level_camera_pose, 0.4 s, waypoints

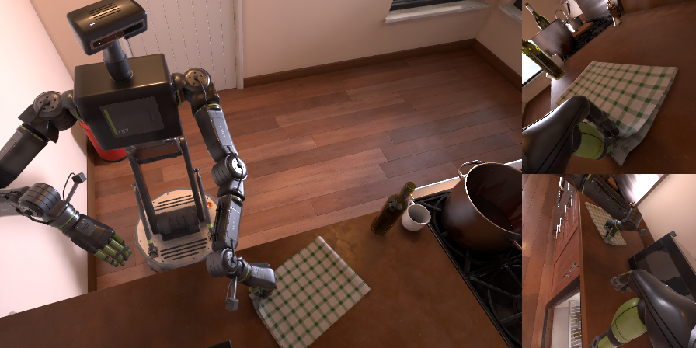R -397 864 356, -3 100 -8, 95 0 -30, 96, tips 15 -12 123, 21 106 124, 4 106 125, -13 107 122, -28 104 102. L 39 1012 275, 4 99 -11, -99 3 -11, 0, tips 15 -38 124, 23 -50 125, 6 -52 125, -10 -40 62, -21 -39 56. Camera 1946, 3 81 58, 100 -3 0
R401716339497600492595500470096t500500500i500500500m500500500r500500500l500500500 L510753319504599489401503489000t500500500i500500500m500500500r500500500l500500500

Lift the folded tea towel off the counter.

L509750319503599489401502489000t502477491i497511495m500509496r500500496l500499497
